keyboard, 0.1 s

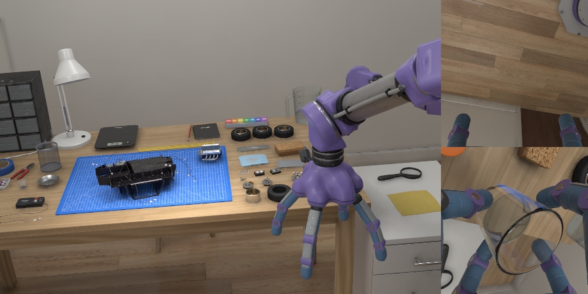R 358 904 2078, -29 86 42, 22 -37 90, 75, tips 0 -47 179, 47 0 178, -1 48 178, -46 0 178. L 172 690 1021, 0 100 0, 48 0 88, 195, tips 0 110 179, 110 0 179, 0 -110 179, -110 0 179. Camera 1010, -3 42 91, 100 6 0

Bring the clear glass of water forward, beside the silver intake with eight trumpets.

R> r1 x14
